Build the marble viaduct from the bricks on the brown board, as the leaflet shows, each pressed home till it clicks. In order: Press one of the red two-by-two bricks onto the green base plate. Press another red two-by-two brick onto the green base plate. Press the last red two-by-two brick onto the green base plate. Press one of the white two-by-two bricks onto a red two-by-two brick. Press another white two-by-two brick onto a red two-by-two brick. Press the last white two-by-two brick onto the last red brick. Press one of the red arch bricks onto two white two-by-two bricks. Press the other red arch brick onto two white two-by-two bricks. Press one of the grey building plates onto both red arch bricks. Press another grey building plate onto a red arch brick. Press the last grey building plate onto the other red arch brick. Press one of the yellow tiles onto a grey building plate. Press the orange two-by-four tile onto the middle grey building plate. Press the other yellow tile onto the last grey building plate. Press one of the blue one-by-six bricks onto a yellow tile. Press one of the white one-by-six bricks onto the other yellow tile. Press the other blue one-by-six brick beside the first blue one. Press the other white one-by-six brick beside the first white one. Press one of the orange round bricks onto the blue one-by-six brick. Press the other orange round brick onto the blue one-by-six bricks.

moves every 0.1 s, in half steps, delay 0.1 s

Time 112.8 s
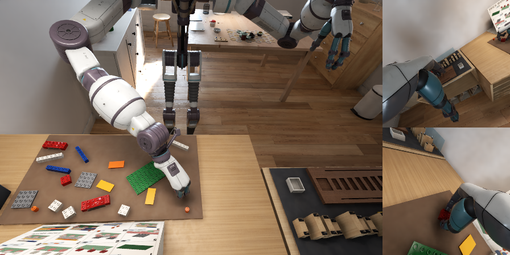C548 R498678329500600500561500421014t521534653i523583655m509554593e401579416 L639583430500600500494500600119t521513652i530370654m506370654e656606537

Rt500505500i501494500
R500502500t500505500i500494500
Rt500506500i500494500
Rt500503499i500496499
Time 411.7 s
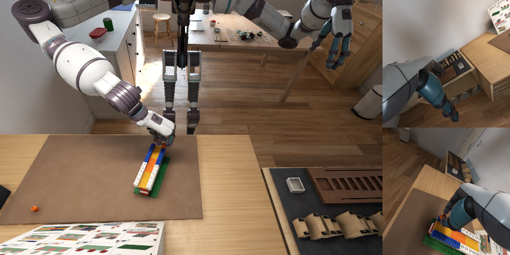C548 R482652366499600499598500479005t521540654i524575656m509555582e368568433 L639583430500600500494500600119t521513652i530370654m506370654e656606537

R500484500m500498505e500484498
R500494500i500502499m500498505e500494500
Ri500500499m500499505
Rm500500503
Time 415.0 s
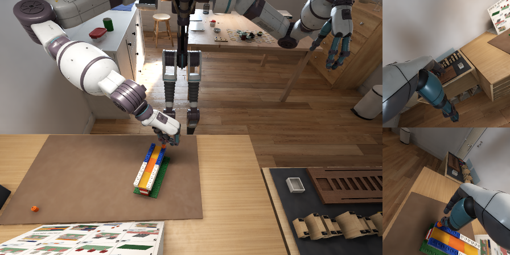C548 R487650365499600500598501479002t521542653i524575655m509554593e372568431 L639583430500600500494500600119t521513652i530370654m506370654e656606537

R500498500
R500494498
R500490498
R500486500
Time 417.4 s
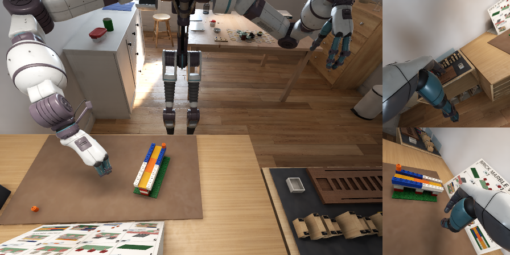C548 R427656336501600500573499432008t521538653i523578655m509554593e355567446 L639583430500600500494500600119t521513652i530370654m506370654e656606537

R405520454500526502500
R407516452498526502500
R405520454498526502500e505508495
R407520454498526500500e509508491
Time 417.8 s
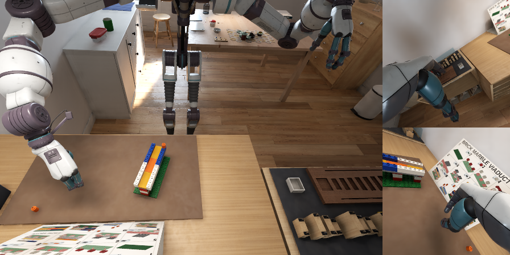C548 R406660326501600501559500419008t521538653i523578655m509554593e355569447 L639583430500600500494500600119t521513652i530370654m506370654e656606537

R409520451498526500500e514510486
R407522452498524502500e520516483
R407522454498524502500e524518481
R416522458498522502500e525518479
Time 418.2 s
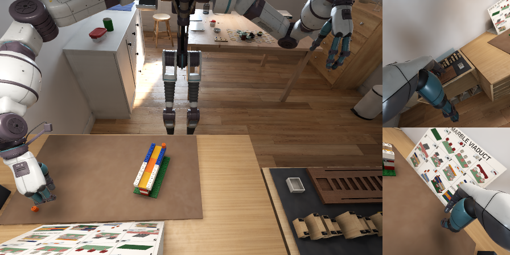C548 R386664316501600500543500410008t521538653i523578655m509554593e358572444 L639583430500600500494500600119t521513652i530370654m506370654e656606537

R429524463498520502500
R452526474500514502500
R474526483498508502500
R491518491498504502500
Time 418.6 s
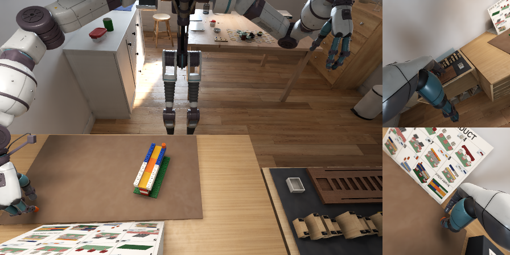C548 R372669309501600501531500405008t521538653i523578655m509554593e364577439 L639583430500600500494500600119t521513652i530370654m506370654e656606537

R498512496
R500506498
hold
R502502500
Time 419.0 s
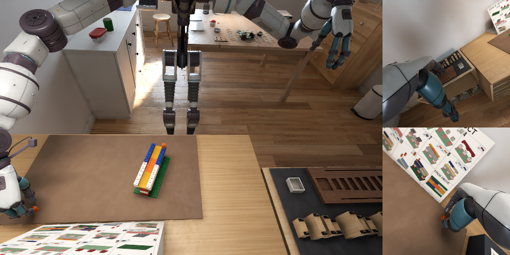C548 R371672308501600500530500405008t521538653i523578655m509554593e366579438 L639583430500600500494500600119t521513652i530370654m506370654e656606537

R502500500
hold
hold
R496512497
R493522495
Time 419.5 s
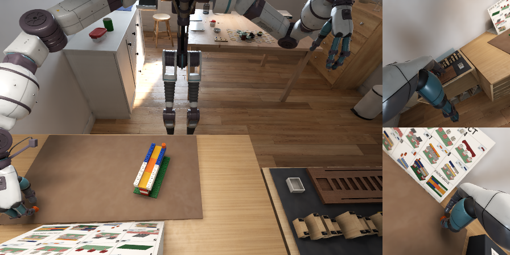C548 R371672308500600500530500405008t521538653i523578655m509554593e366579438 L639583430500600500494500600119t521513652i530370654m506370654e656606537

R496526497
R498520498
R500512500
hold
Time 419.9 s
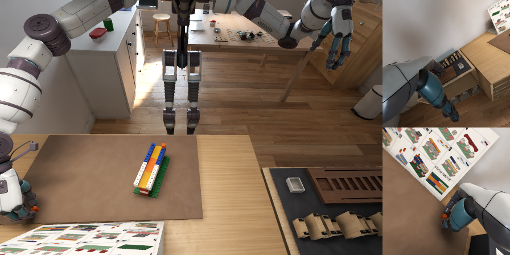C548 R370676307501600500530500405008t521538653i523578655m509554593e369582437 L639583430500600500494500600119t521513652i530370654m506370654e656606537

R500500500
hold
hold
hold
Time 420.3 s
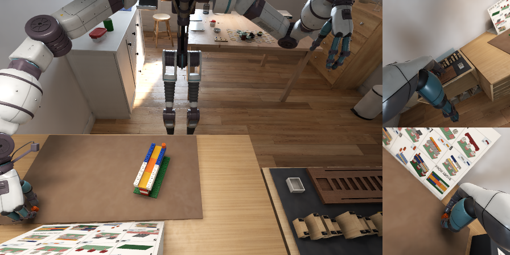C548 R371677308500600500530500405008t521538653i523578655m509554593e369583437 L639583430500600500494500600119t521513652i530370654m506370654e656606537

Rt501502500
Rt500505500i500496500
R498500500
Rt500504500
Rt500501500i500498500
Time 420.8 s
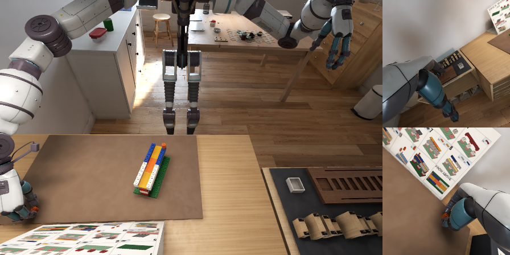C548 R371677308500600500530500405005t521541653i524577655m509554593e369583437 L639583430500600500494500600119t521513652i530370654m506370654e656606537

Rt501502499i501497499m500500499
Rt501504499i501495499m500499496
hold
Rt500505499m500500496
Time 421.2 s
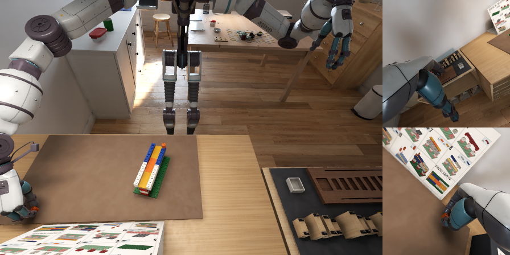C548 R370677308500600500530500405002t521542653i524575655m509554592e369583437 L639583430500600500494500600119t521513652i530370654m506370654e656606537

Rm500500496
Rt500506499i500496499m500500496
R500496500m500500496
R504482501
